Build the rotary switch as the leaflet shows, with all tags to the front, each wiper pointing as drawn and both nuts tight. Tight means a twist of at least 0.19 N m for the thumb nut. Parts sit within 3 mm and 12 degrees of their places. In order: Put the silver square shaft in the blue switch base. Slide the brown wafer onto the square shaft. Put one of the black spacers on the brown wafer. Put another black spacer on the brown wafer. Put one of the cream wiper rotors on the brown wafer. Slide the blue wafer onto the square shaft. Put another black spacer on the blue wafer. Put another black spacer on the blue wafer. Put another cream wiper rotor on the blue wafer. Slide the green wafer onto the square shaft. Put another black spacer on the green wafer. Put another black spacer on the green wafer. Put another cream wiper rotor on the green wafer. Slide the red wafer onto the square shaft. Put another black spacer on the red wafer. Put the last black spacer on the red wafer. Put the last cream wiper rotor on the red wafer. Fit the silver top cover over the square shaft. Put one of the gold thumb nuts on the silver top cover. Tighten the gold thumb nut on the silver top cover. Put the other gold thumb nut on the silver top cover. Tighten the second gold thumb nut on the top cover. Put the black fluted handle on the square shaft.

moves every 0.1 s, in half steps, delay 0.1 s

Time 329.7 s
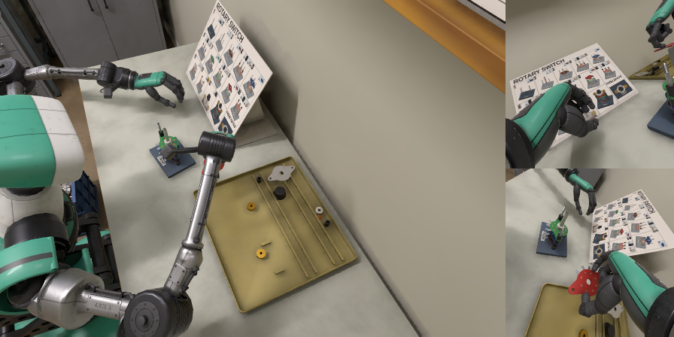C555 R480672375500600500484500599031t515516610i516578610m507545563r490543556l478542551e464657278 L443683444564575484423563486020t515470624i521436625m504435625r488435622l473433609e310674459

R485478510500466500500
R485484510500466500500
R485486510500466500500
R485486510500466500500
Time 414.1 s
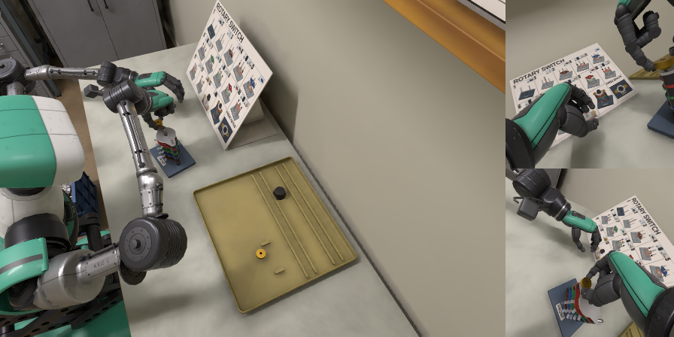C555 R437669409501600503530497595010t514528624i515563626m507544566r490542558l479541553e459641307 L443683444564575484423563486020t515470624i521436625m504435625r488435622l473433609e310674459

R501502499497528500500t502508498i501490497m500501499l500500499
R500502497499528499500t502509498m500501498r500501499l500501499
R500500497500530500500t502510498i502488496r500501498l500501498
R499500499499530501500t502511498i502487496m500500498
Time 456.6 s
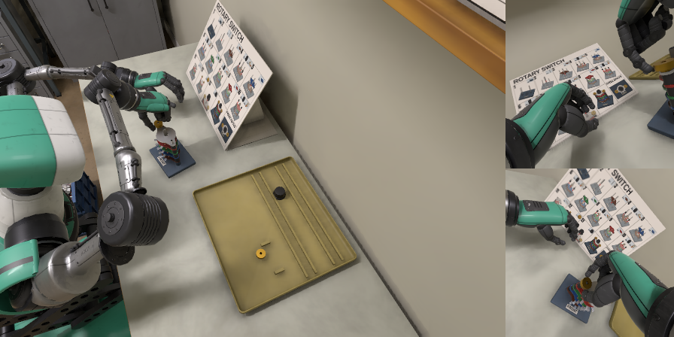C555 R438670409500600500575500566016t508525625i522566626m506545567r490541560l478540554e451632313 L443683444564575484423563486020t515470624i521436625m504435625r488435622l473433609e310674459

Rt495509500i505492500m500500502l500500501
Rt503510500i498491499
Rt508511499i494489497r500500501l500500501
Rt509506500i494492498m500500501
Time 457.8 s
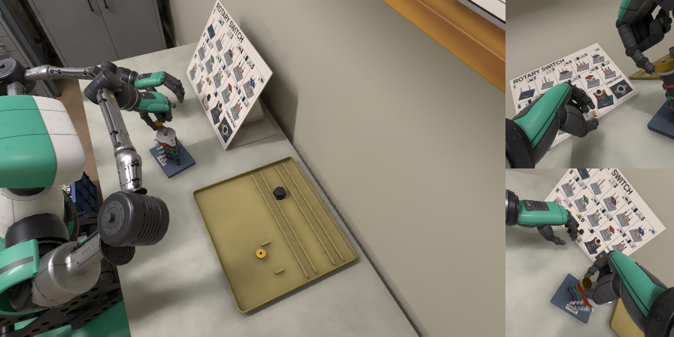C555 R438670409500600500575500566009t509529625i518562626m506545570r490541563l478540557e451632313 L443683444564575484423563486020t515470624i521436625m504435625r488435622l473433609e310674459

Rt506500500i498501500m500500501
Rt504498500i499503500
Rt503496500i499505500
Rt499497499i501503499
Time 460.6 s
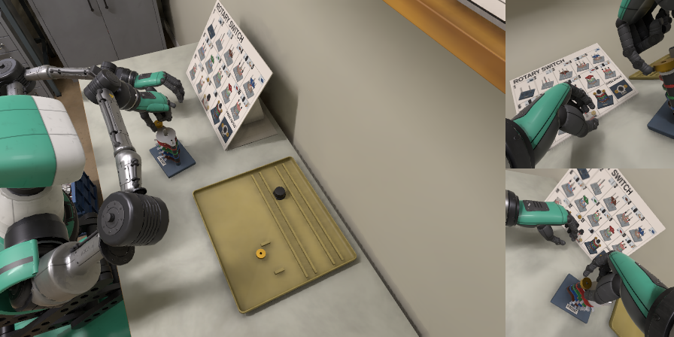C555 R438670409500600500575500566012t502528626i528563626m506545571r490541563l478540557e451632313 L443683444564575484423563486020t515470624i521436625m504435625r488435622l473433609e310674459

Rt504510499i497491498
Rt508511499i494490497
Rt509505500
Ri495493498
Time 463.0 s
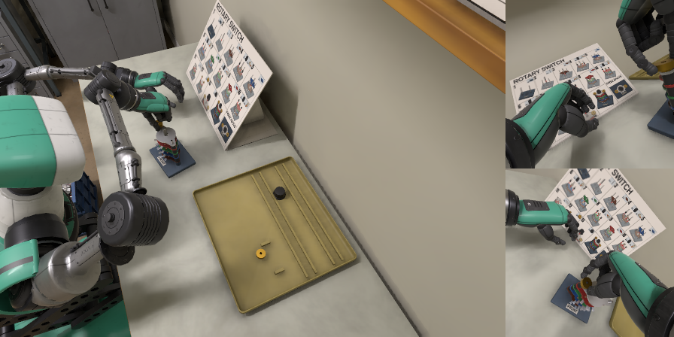C555 R438670409500600500575500566001t502535625i528557626m506545571r490541563l478540557e451632313 L443683444564575484423563486020t515470624i521436625m504435625r488435622l473433609e310674459

Rt509504499i494493497
Rt510505498i494493496
Rt510506498i493493497
Rt511507498i494492497
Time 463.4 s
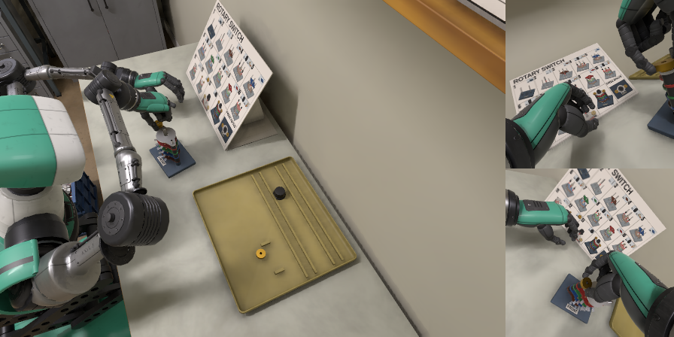C555 R438670409500600500575500566007t506531625i524560626m506545571r490541563l478540557e451632313 L443683445564575484423563486020t515470624i521436625m504435625r488435622l473433609e310674459

Rt511509497i494492497
hold
Rt507511497
Rt502498500i498502500
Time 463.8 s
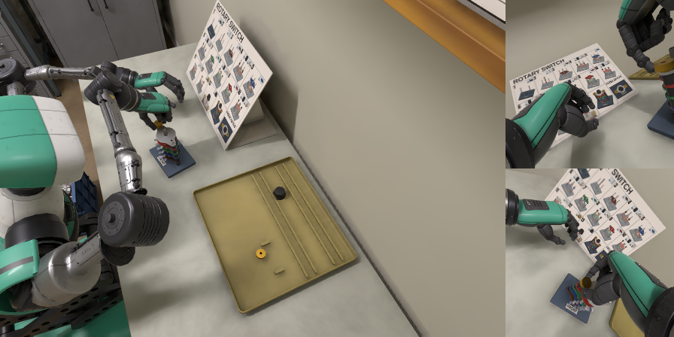C555 R438670409500600500575500566010t514529625i516562626m506545571r490541563l478540557e452632313 L443683444564575484423563486020t515470624i521436625m504435625r488435622l473433609e310674459

Rt502495500i499505500
Rt500495500
Rt494498500i506502500
Rt487503500i512498500
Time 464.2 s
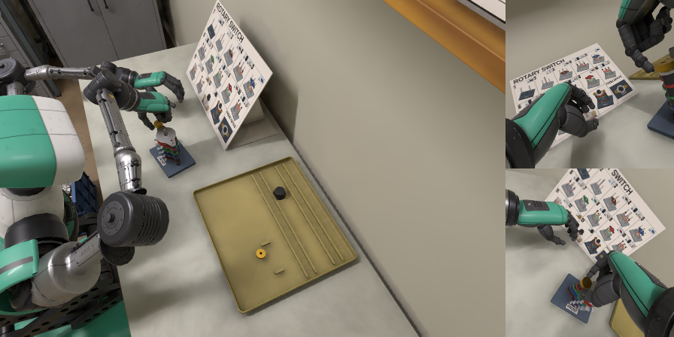C555 R438670409500600500575500566016t515524625i515566626m506545571r490541563l478540557e451632313 L443683444564575484424563486020t515470624i521436625m504435625r488435622l473433609e310674459

Rt484507500i514494500
Rt489509500i510492500
Rt498509500i503492499
Rt506510499i497490498
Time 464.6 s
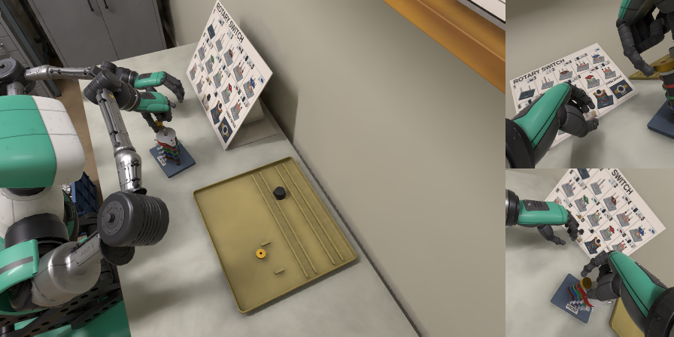C555 R438670409500600500575500566005t499532625i530559626m506545571r490541563l478540557e451632313 L443683444564575484423563486020t515470624i521436625m504435625r488435622l473433609e310674459

Rt509511499i494489497
Rt508505500i494492498
Rt508504500
Rt509504499i494494497
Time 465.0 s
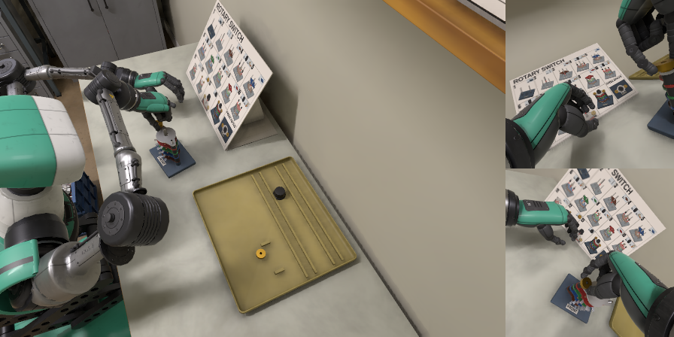C555 R438670409500600500575500566001t502535625i528557626m506545571r490541563l478540557e451632313 L443683444564575484423563486020t515470624i521436625m504435625r488435622l473433609e310674459

Rt510505499i494493497
Rt511506498i494493497
Rt511507498i494493497
Rt511508498i494492497
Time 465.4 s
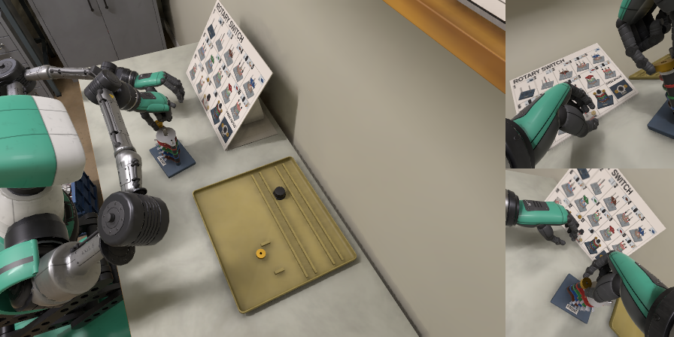C555 R438670409500600500575500566007t507531625i522561626m506545571r490541563l478540557e452632313 L443683444564575484423563486020t515470624i521436625m504435625r488435622l473433609e310674459

Rt510509497
hold
Rt504499500i498501500
Rt503496500i499504500
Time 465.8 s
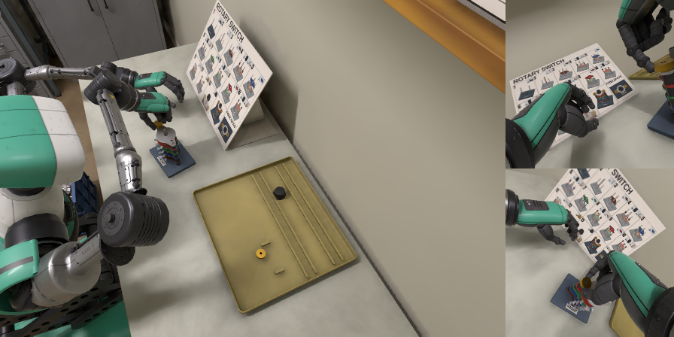C555 R438670409500600500575500566011t514528625i516563626m506545571r490541563l478540557e452632313 L443683444564575484423563486020t515470624i521436625m504435625r488435622l473433609e310674459

Rt502496500i499505500
Rt496497499i503503499
Rt489500500i509500500
Rt485505500i514495500
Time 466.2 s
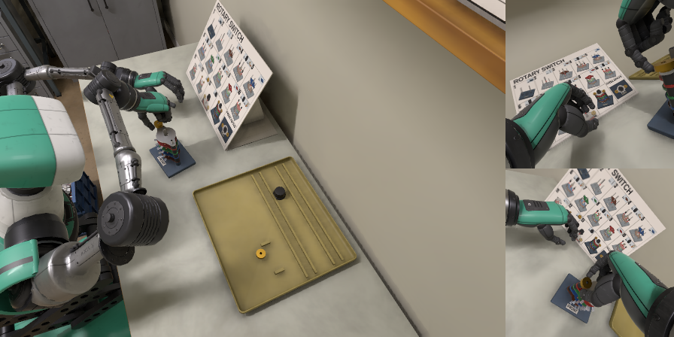C555 R438670409500600500575500566016t513525625i517566626m506545571r490541563l478540557e451632313 L443683444564575484424563486020t515470624i521436625m504435625r488435622l473433609e310674459

Rt486508500i513493500
Rt494509499i506492499
Rt502510499i498491498
Rt508511499i494489497
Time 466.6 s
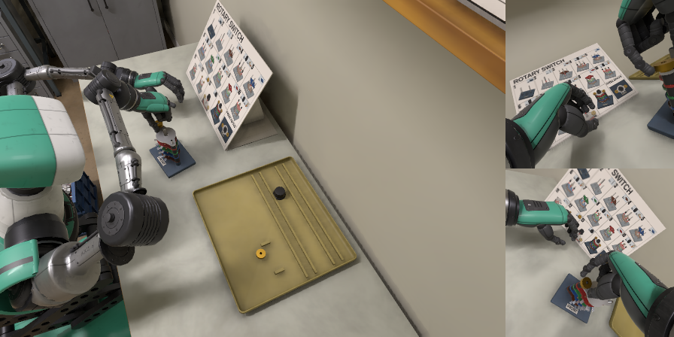C555 R438670409500600500575500566005t499533625i531559625m506545571r490541563l478540557e451632313 L443683444564575484423563486020t515470624i521436625m504435625r488435622l473433609e310674459

Rt509506500i494491498
Rt509504500i495492498
Ri495493498
Rt509505499i494493497
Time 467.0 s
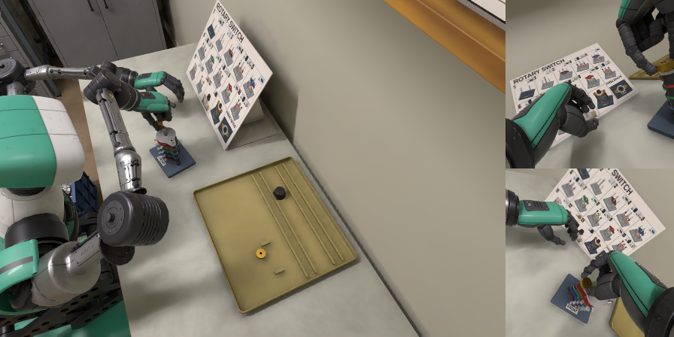C555 R438670409500600500575500566002t503534625i527558626m506545571r490541563l478540557e451632313 L443683444564575484423563486020t515470624i521436625m504435625r488435622l473433609e310674459

Rt510505499i493493497
Rt511506498i493493496
Rt512507498i494492497
Rt511508498i495491497
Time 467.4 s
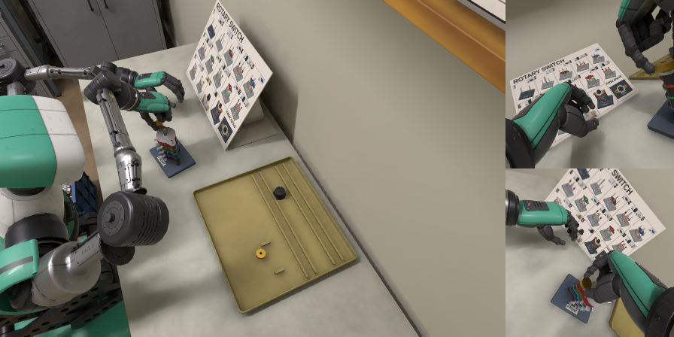C555 R438670409500600500575500566008t507530625i520562626m506545571r490541563l478540557e451632313 L443683444564575484423563486020t515470624i521436625m504435625r488435622l473433609e310674459

Rt510510497
Rt505500500i498500500
Rt502497500i499503500
Rt502495500i500504500
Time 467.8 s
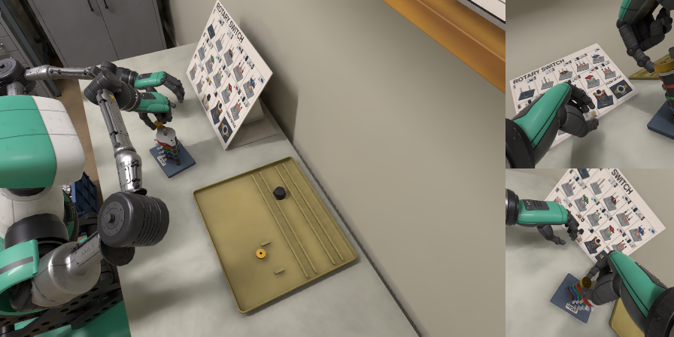C555 R438670408500600500575500566011t515528625i515563626m506545571r490541563l478540557e452632313 L443683444564575484423563486020t515470624i521436625m504435625r488435622l473433609e310674459

Rt499496500i501503500
Rt492499500i507501500
R500500500t486504500i513497500
Rt485508500i514493500
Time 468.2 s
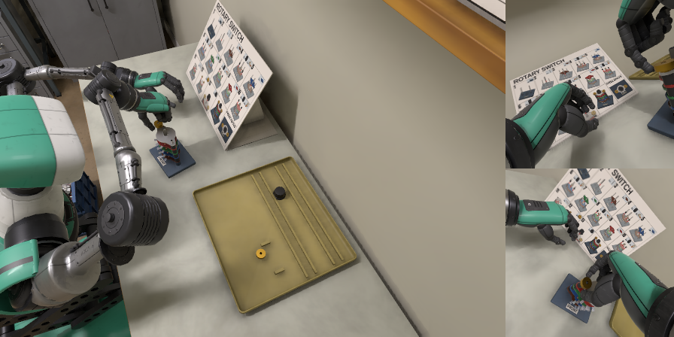C555 R438670409500600500575500566017t511524625i519566626m506545571r490541563l478540557e451632313 L443683444564575484424563486020t515470624i521436625m504435625r488435622l473433609e310674459

Rt491509499i509492499
Rt499509499i501491498
Rt506510499i495490497
Rt509510499i494490497
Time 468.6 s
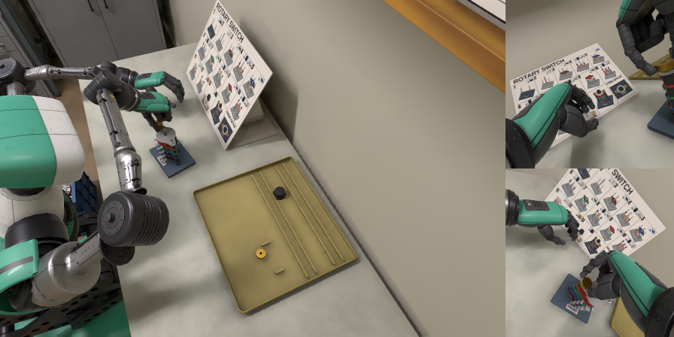C555 R438670409500600500575500566002t500534625i530557625m506545571r490541563l478540557e451632313 L443683444564575484423563486020t515470624i521436625m504435625r488435622l473433609e310674459

Rt509505500i495493498
Ri495494498
Rt509504500i494494498
Rt510505499i494494497
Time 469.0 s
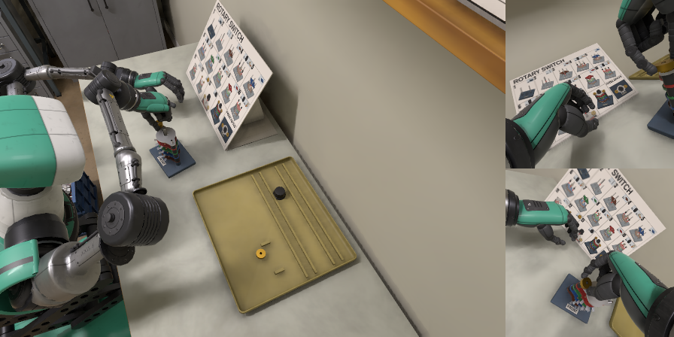C555 R438670409500600500575500566003t503534625i527558626m506545571r490541563l478540557e451632313 L443683444564575484423563486020t515470624i521436625m504435625r488435622l473433609e310674459

Rt511505498i494493497
Rt512506498i494493497
Rt511508497i494492497
Rt510509497
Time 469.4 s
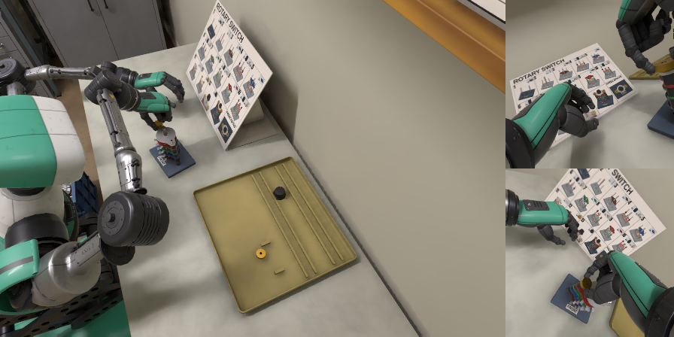C555 R438670409500600500575500566008t509530625i520561626m506545571r490541563l478540557e452632313 L443683444564575484423563486020t515470624i521436625m504435625r488435622l473433609e310674459

Rt509510498
Rt505498500i499502500
Rt504496500i499505500
Rt502496500i499505500
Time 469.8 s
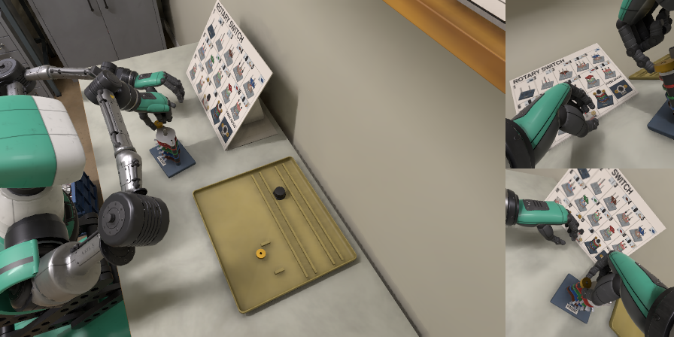C555 R438670409500600500575500566012t514527625i516563626m506545571r490541563l478540557e452632313 L443683444564575484423563486020t515470624i521436625m504435625r488435622l473433609e310674459

Rt495498500i504503500
Rt488501500i510499500
Rt484506500i514494500
Rt488508500i511492500
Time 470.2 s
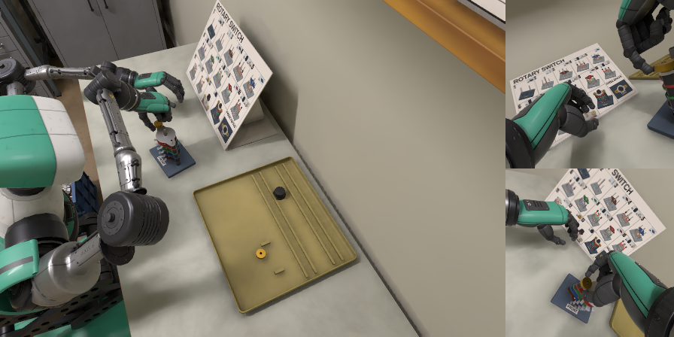C555 R438670409500600500575500566015t507525625i522566626m506545571r490541563l478540557e451632313 L443683444564575484423563486020t515470624i521436625m504435625r488435622l473433609e310674459

Rt496509500i505492500
Rt505510499i498491498
Rt509511499i494489497
Rt509506500i494492498
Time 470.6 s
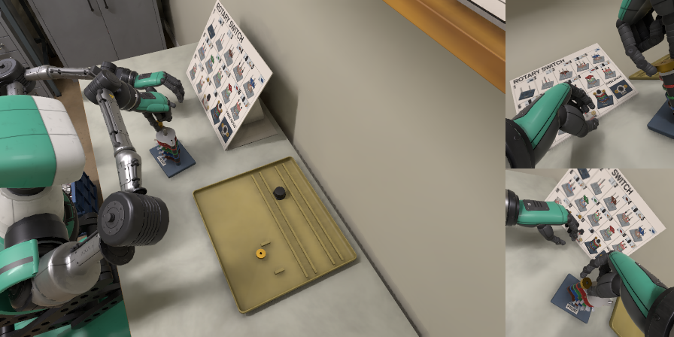C555 R438670409500600500575500566001t501535625i530557626m506545571r490541563l478540557e451632313 L443683444564575484423563486020t515470624i521436625m504435625r488435622l473433609e310674459

hold
Rt509504499i495493497
Rt510505499i495493497
Rt511505498i493494496
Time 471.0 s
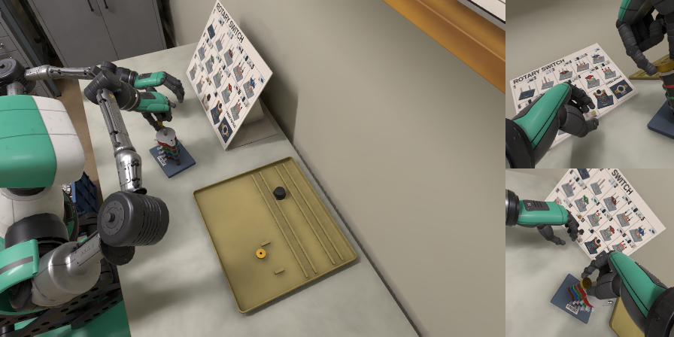C555 R438670409500600500575500566002t503534625i526558626m506545571r490541563l478540557e451632313 L443683444564575484423563486020t515470624i521436625m504435625r488435622l473433609e310674459

Rt512505498i493493497
Rt512506498i493493497
Rt512508498i495492497
Rt511509498
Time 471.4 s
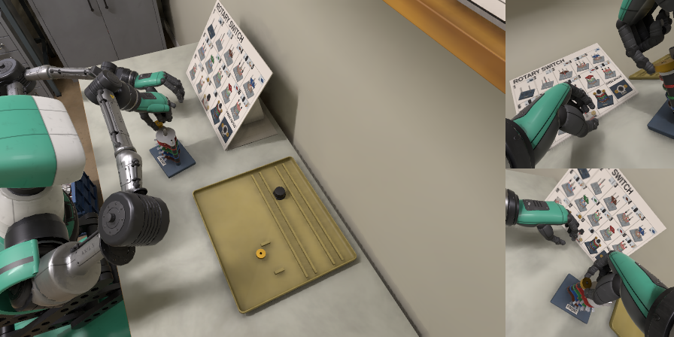C555 R438671409500600500575500566008t508530624i518561626m506545571r490541563l478540557e452633313 L443683444564575484423563486020t515470624i521436625m504435625r488435622l473433609e310674459

Rt507498500i498501500
Rt507496500i499504500
Rt505495500i499505500
Rt499497500i502504500
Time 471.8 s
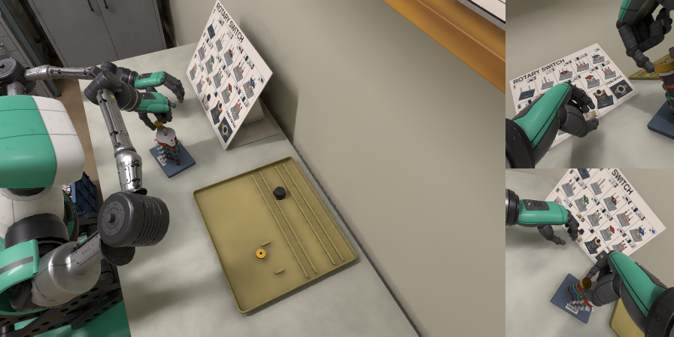C555 R438670409500600500575500566013t515526625i515564626m506545571r490541563l478540557e452632313 L443683444564575484424563486020t515470624i521436625m504435625r488435622l473433609e310674459

Rt491500500i508501500
Rt485504500i513496500
Rt485508500i513493500
Rt492509500i508492500
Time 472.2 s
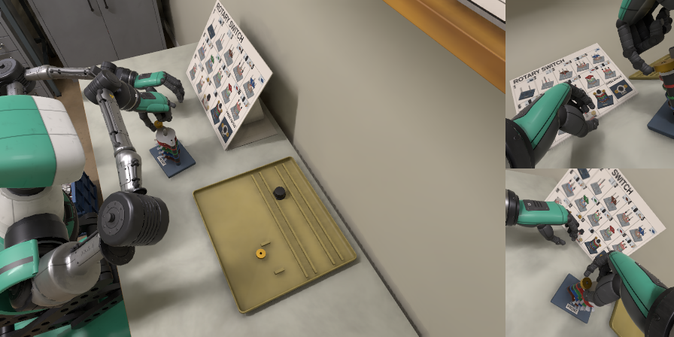C555 R438670409500600500575500566012t502527625i528563626m506545571r490541563l478540557e451632313 L443683444564575484423563486020t515470624i521436625m504435625r488435622l473433609e310674459

Rt501510500i500491499
Rt508511499i495489497
Rt509510499i494490497
Rt509505500i495493498
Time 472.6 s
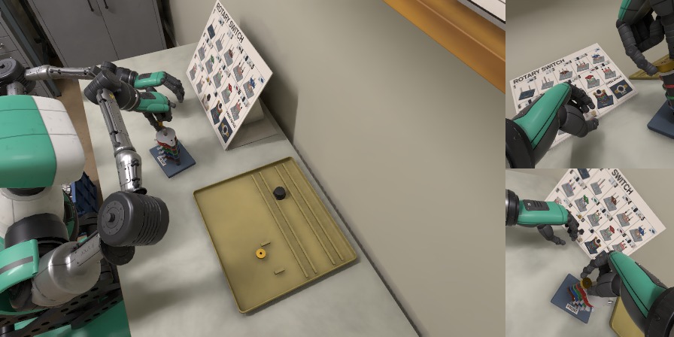C555 R438670409500600500575500566000t501536625i529557626m506545571r490541563l478540557e451632313 L443683444564575484423563486020t515470624i521436625m504435625r488435622l473433609e310674459

Rt509504500i495493498
Rt510504499i495494497
Rt511504499i494494497
Rt512505498i493494497
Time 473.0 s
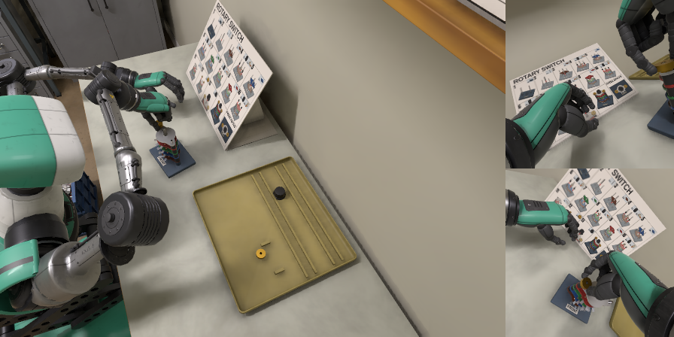C555 R438670409500600500575500566003t503534625i526558626m506545571r490541563l478540557e452632313 L443683444564575484423563486020t515470624i521436625m504435625r488435622l473433609e310674459

Rt512506498i493493497
Rt513507498i494492497
hold
Rt511509498
